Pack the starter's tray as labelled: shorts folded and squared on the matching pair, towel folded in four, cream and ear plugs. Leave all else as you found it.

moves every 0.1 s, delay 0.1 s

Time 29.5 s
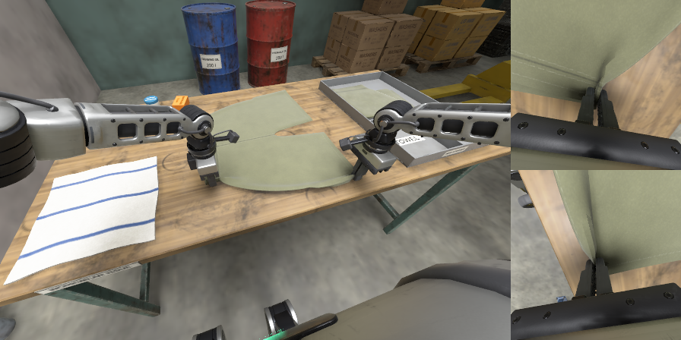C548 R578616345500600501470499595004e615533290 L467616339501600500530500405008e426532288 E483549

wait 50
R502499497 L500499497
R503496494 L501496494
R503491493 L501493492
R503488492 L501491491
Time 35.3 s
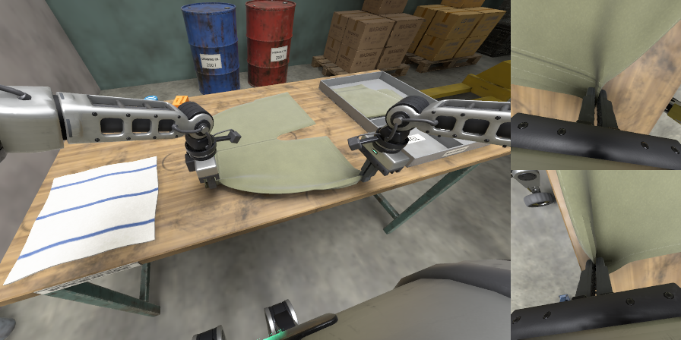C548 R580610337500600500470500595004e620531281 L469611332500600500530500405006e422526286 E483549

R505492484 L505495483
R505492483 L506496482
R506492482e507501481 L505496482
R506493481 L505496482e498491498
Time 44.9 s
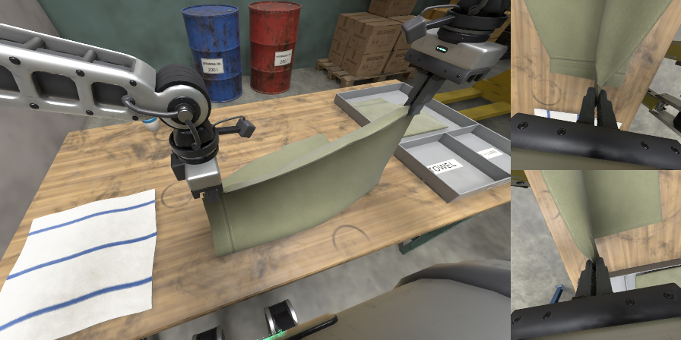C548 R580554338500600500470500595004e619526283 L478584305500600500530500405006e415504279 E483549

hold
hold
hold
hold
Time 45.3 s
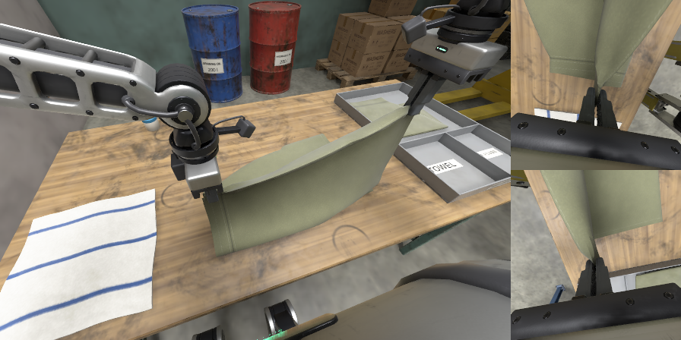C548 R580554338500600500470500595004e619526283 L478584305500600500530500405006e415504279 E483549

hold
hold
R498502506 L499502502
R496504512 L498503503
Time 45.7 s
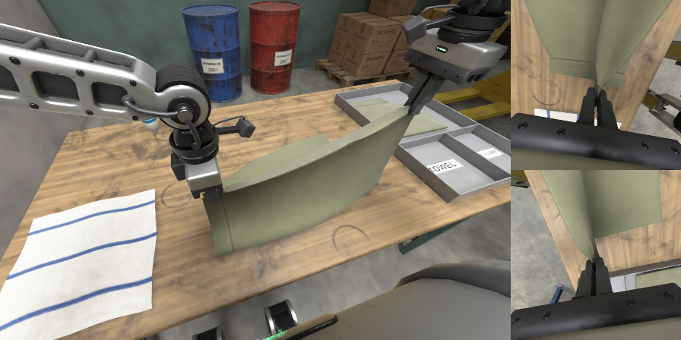C548 R579555339500600500470500595004e618526284 L478584305500600500530500405006e415504279 E483549

R495506515 L498504505
R494508516 L498505506
R494510519 L498506506
R494511521 L497506506
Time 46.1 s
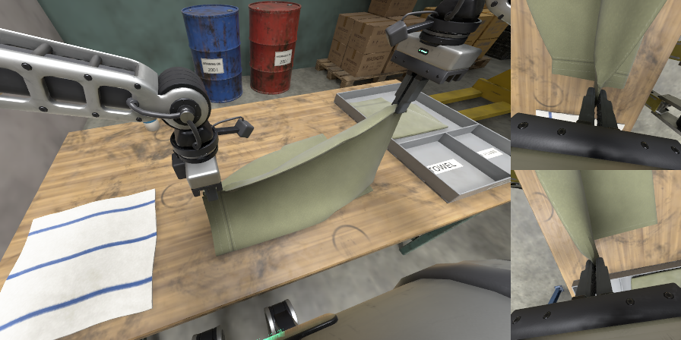C548 R577558346500600500470500595004e615527290 L477586308500600500530500405006e415506280 E483549

R493512522 L497506506
R493513522 L497507506
R493514522 L497508508
R493516523 L497508509
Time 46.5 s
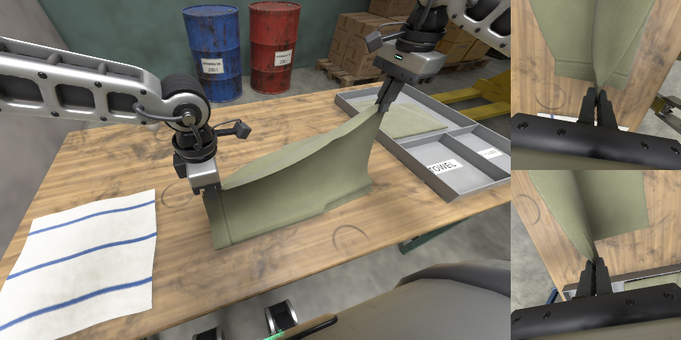C548 R574564356500600500470500595004e610528296 L476589311500600500530500405006e415508280 E483549

R492519522 L497510509
R491521522 L497511509
R490523523 L497512508
R491525524 L497511508
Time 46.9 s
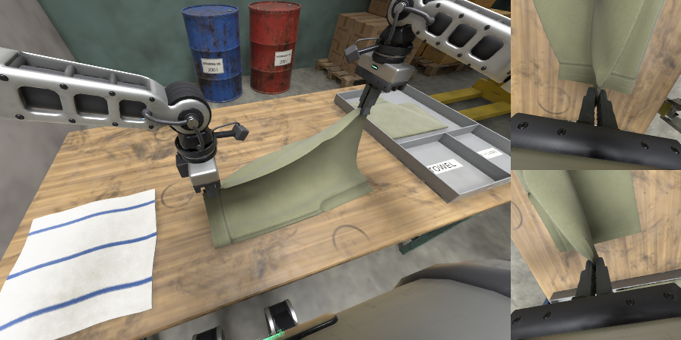C548 R570573366500600500470500595004e604530303 L474594314500600500530500405006e416512282 E483549

R492526523 L497512508
R493527521 L497513509
R494528517 L497513508
R496527514 L497512507
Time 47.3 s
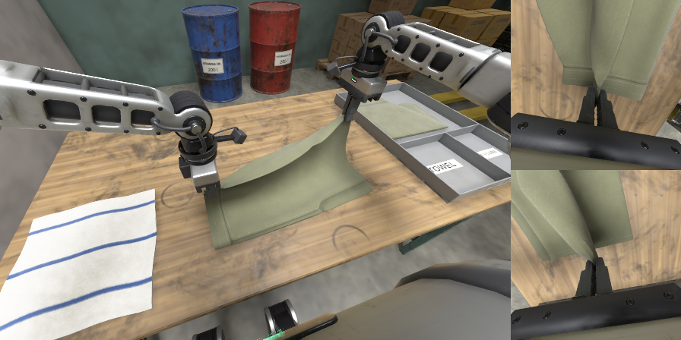C548 R567585375500600500470500595004e596534309 L473600318500600500530500405006e417516283 E483549

R496526512 L497511507
R496524512 L498511506
R496523510 L498511505
R497522509 L498510504
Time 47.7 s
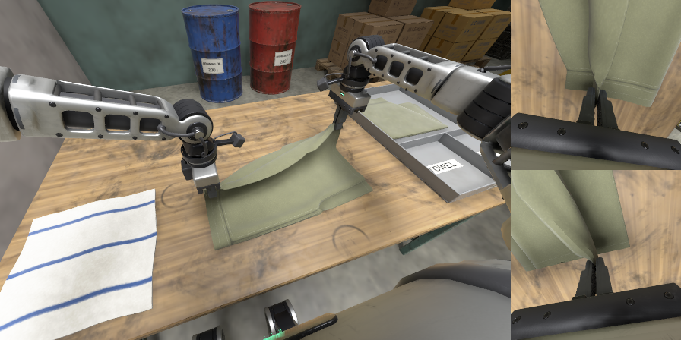C548 R565596380500600500470500595004e591538312 L472604321500600500530500405006e418519284 E483549

R497521508 L498509504
R498519507 L499509504
R498517506 L499508503
R497515504 L499506502
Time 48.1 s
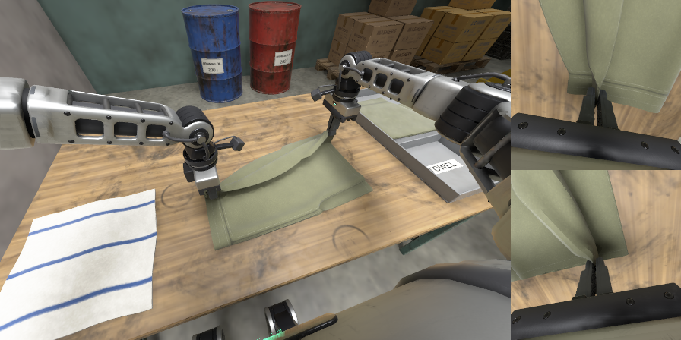C548 R564605383500600500470500595004e586542314 L472608322500600500530500405006e418522285 E483549

R498513502 L499505502
R500512501 L499505502
R500507500
R500502500
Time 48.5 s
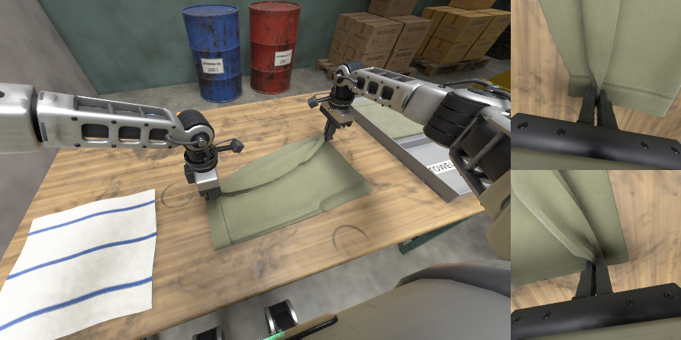C548 R563610383500600500470500595004e584544315 L471610323500600500530500405006e419523285 E483549

hold
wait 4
L500500499
hold
hold
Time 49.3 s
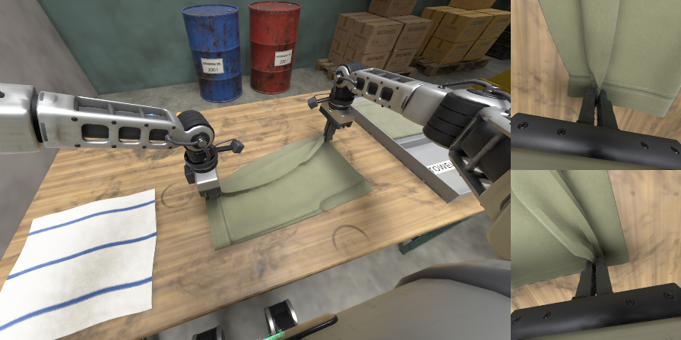C548 R563610383500600500470500595004e584544315 L471610323500600500530500405006e419523285 E483549

hold
R502496496 L500498498
R503491491 L501495495
R504487489 L502493493
R505486488 L503493492
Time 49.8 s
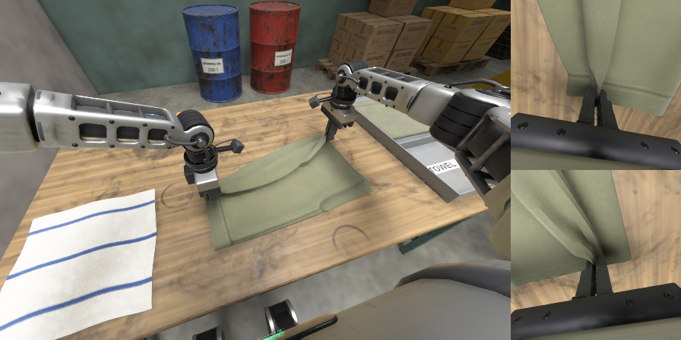C548 R564607381500600500470500595004e589542313 L472609322500600500530500405006e418522284 E483549

R505484486 L503493491
R506482483 L503493490
R507480481 L503491489
R508479480 L504488488e500487498
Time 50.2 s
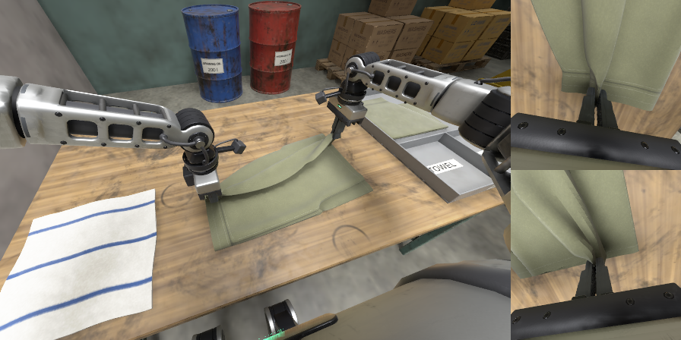C548 R567600374500600501470499595004e597539308 L473606318500600500530500405006e417519284 E483549

R508477478e521487484 L505487487
R509476477 L506488486
R509476475 L506488485
R510476473 L505487485
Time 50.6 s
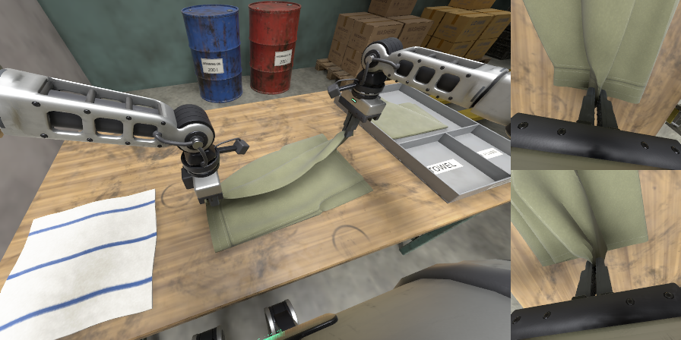C548 R570590365500600501470499595004e607534300 L475600312500600500530500405006e417514283 E483549

R510476473 L505487485
R509476474 L505487484
R509477474 L505487484
R510478476 L505487485
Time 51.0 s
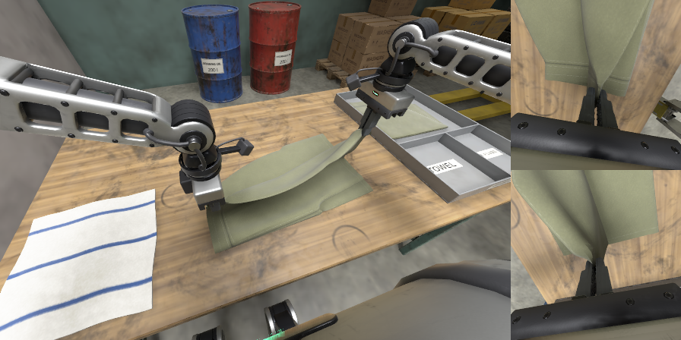C548 R575579353500600501470499595004e614531291 L478595305500600500530500405006e416509281 E483549

R509479478 L505488486
R507482480 L505490487
R506484482 L504491489
R505486485 L503493490
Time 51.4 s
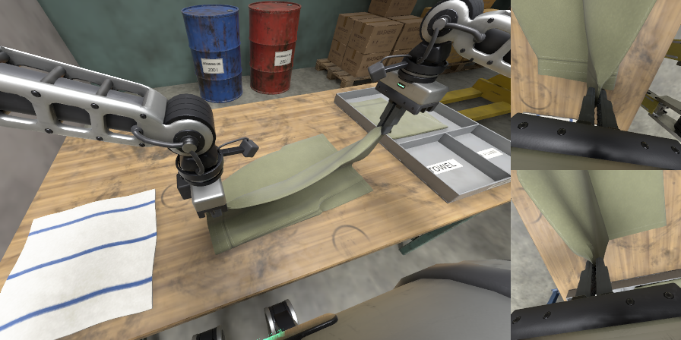C548 R578571343500600501470500595004e618529284 L480590299500600500530500405006e416506280 E483549

R503492491 L502496494
hold
hold
hold
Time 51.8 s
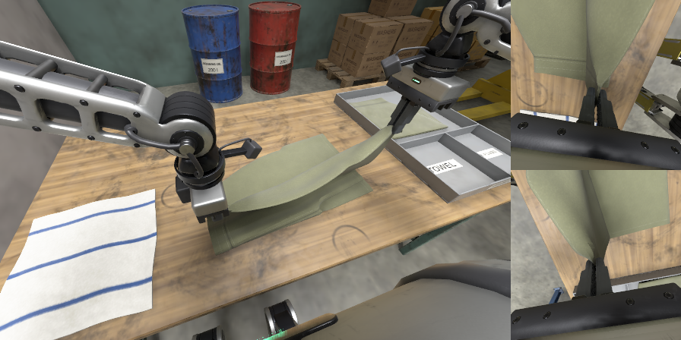C548 R579568340500600500470500595004e619528282 L481588297500600500530500405006e416505280 E483549

hold
hold
hold
hold
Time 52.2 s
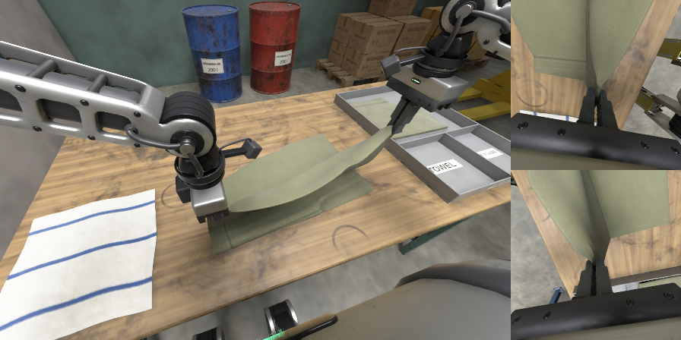C548 R579568340500600500470500595004e619528282 L481588297500600500530500405006e416505280 E483549

hold
hold
hold
hold
R501496496 L501497498
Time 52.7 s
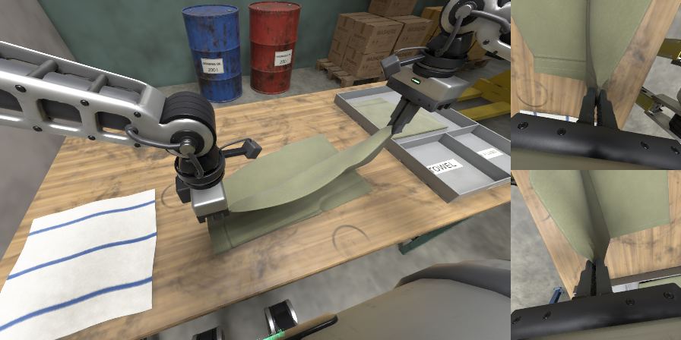C548 R579568340500600500470500595004e619528282 L481588297500600500530500405006e416505280 E483549

R502493492 L501495496
R503490489 L502493495
R504489488 L502492495
R504487488 L502491493
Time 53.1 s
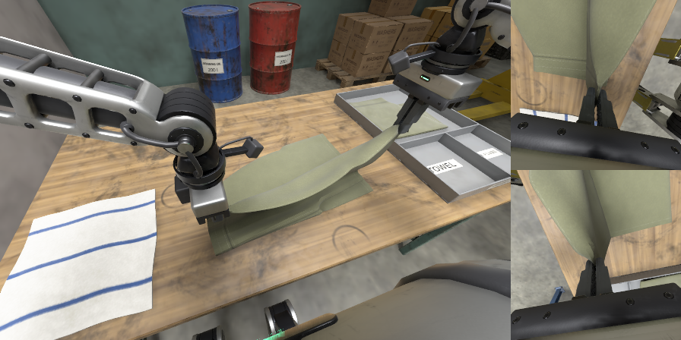C548 R580564336500600500470500595004e621528279 L481586295500600500530500405006e416504279 E483549

R504486487 L502491492
R504486487 L503491492
R505486488 L503491492
R504487488 L503492492
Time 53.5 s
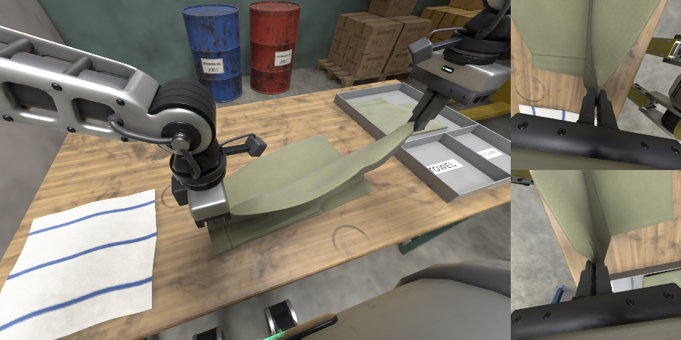C548 R582558330500600500470500595004e622527275 L483582292500600500530500405006e416501278 E483549

R503488488 L502493494
R503490490 L502494495
R502492493 L501495496
R501495496 L501497498
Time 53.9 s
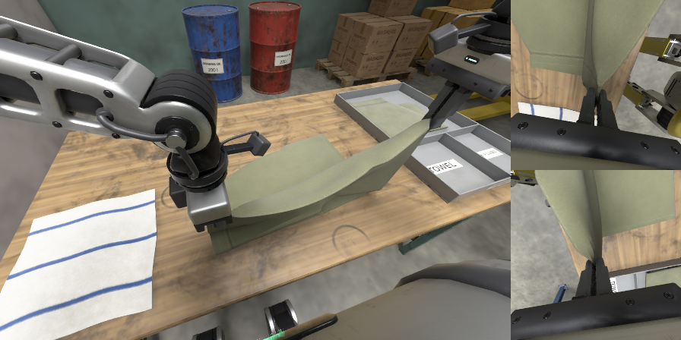C548 R584554326500600500470500595004e623526273 L483579289500600500530500405006e416499277 E483549

hold
L500500500
hold
hold
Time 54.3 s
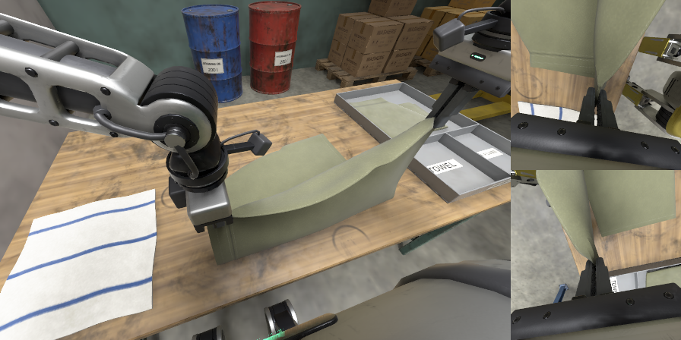C548 R584553326500600500470500595004e623526272 L484579289500600500530500405006e416499277 E483549

hold
hold
hold
hold
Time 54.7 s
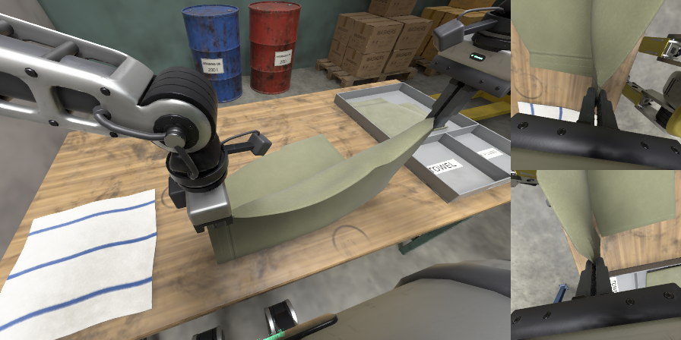C548 R584553326500600500470500595004e623526272 L484579289500600500530500405006e416499277 E483549

hold
hold
hold
hold
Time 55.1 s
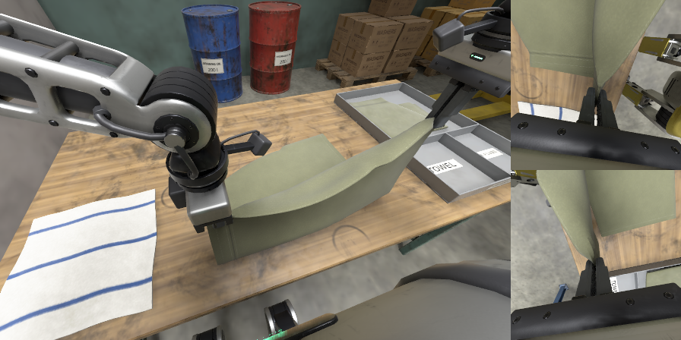C548 R584553326500600500470500595004e623526272 L484579289500600500530500405006e416499277 E483549

hold
hold
hold
hold
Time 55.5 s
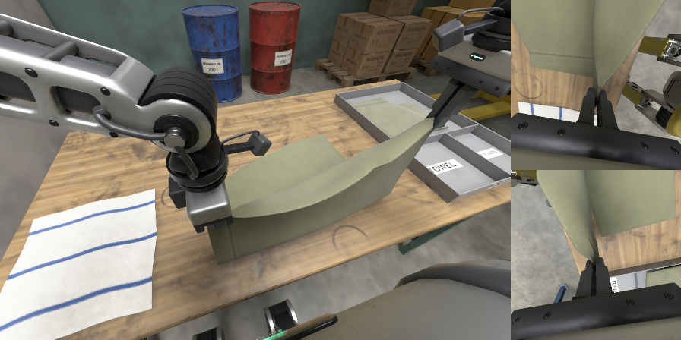C548 R584553326500600500470500595004e623526272 L484579289500600500530500405006e416499277 E483549

hold
hold
hold
hold
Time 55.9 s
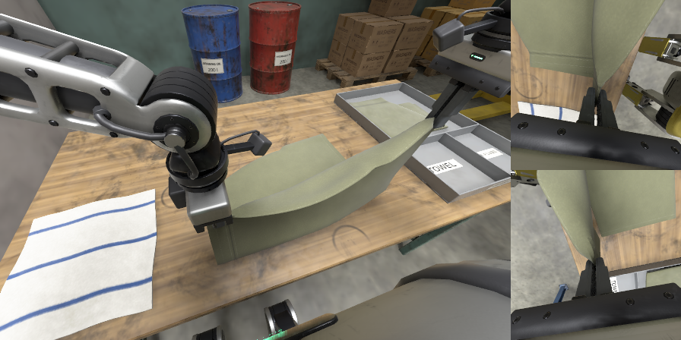C548 R584553326500600500470500595004e623526272 L484579289500600500530500405006e416499277 E483549

hold
hold
hold
hold
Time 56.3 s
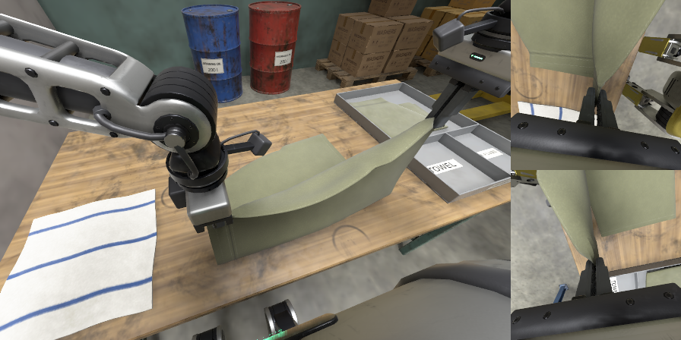C548 R584553326500600500470500595004e623526272 L484579289500600500530500405006e416499277 E483549

hold
hold
hold
R498500505 L499500503
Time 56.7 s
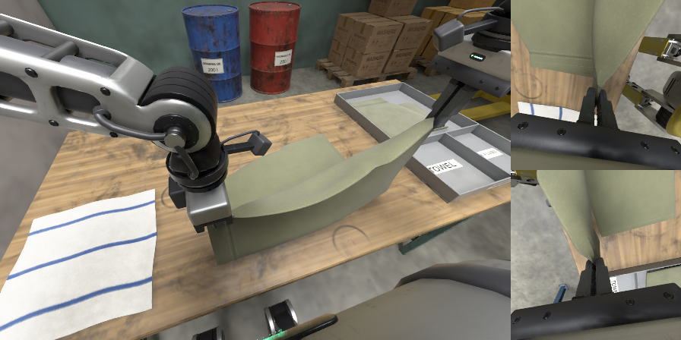C548 R584553326500600500470500595004e623526272 L484579289500600500530500405006e416499277 E483549

R496500509 L498501505
R495501512 L497503507
R495503514 L496505509
R494504516 L496505510
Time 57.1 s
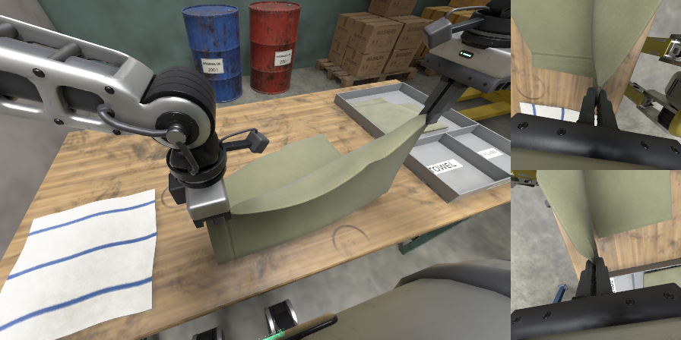C548 R582554331500600500470500595004e621527277 L482580292500600500530500405006e416501278 E483549

R493505518 L495506511
R493508520 L495507511
R492510521 L496508511
R493512521 L497509511
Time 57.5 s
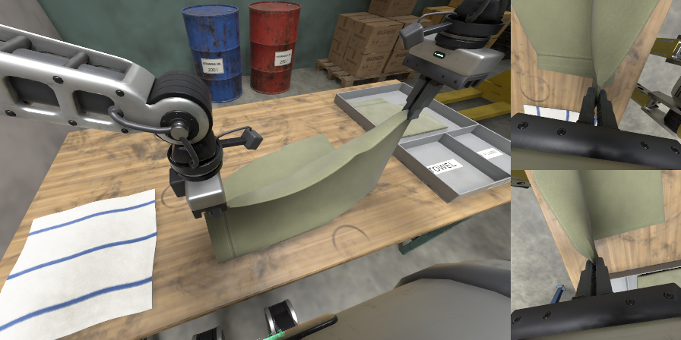C548 R578557339500600500470500595004e618528285 L480583297500600500530500405006e415503278 E483549

R493514520 L497510512
R493517518 L496510511
R494518517 L496510511e502503502
R495518515e496501508 L496509510
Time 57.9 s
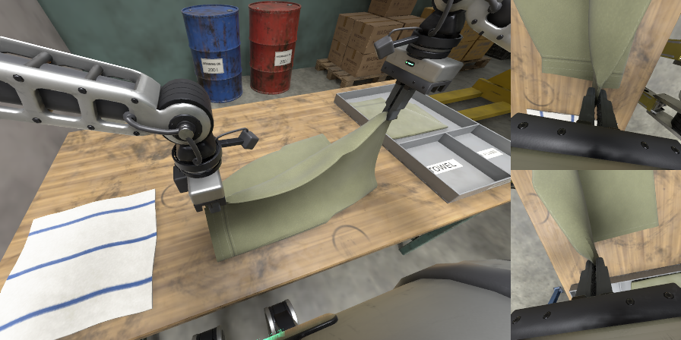C548 R575564347500600500470500595004e615529290 L479588302500600500530500405006e415506280 E483549

R495518513 L497508509
R496516513 L498507507
R497514511 L498506506
R498507507 L498503504
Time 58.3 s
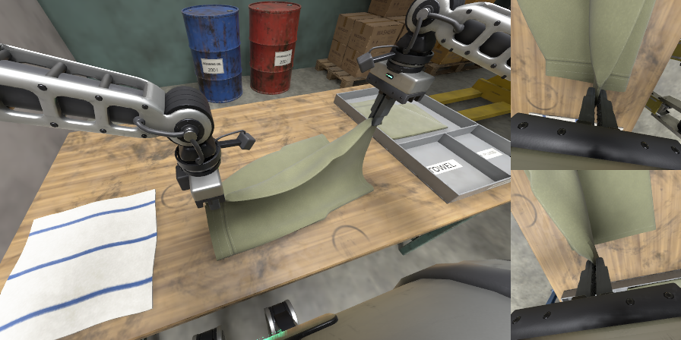C548 R574572353500600500470500595004e612531294 L478591305500600500530500405006e416508280 E483549

L499501501
hold
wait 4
R501500499
hold
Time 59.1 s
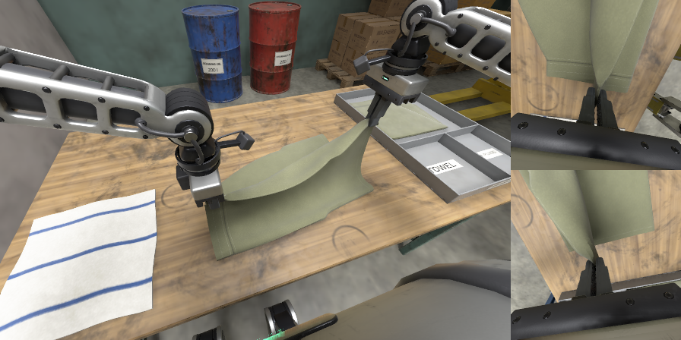C548 R573572353500600500470500595004e612531294 L478591305500600500530500405006e416508281 E483549

hold
hold
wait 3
R498505506 L498503504
R496512511 L497506508
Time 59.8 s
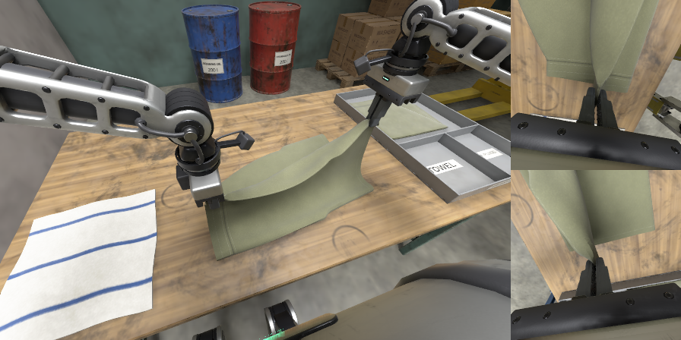C548 R573573354500600500470500595004e612531295 L477592306500600500530500405006e415509281 E483549

R494517515 L496509510
R494518517 L496510510
R494520519 L496511512
R494522520 L496511514
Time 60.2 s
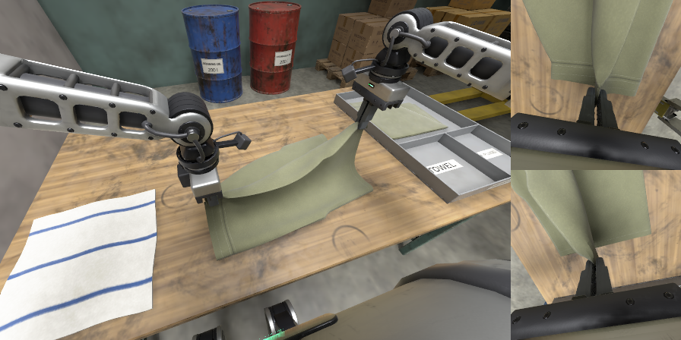C548 R571581361500600500470500595004e607534300 L475596311500600500530500405006e416512282 E483549

R494523520 L496512514
R493524520 L495512513
R493525519 L496513512
R492525518 L497513511
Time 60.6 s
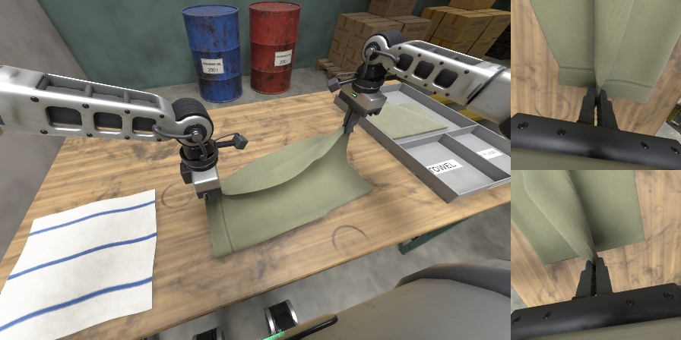C548 R568592370500600500470500595004e600537306 L474601317500600500530500405006e417517283 E483549

R493525517 L497512510
R494524516 L496512510
R495522516 L496512508
R496521516 L497510507
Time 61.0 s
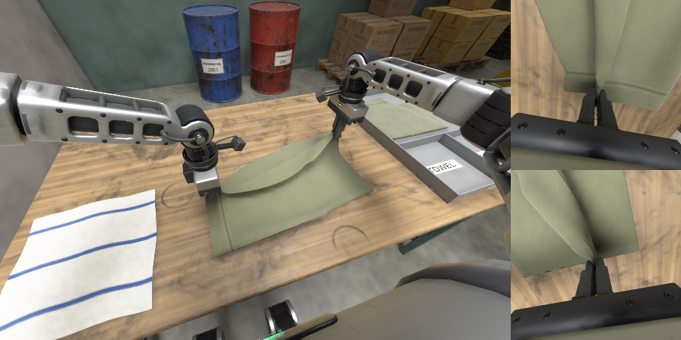C548 R565603377500600500470500595004e592542311 L472607321500600500530500405006e418521284 E483549

R496518513 L498509506
R496516510 L498509506
R497513509 L498507504
R498511508 L499506503
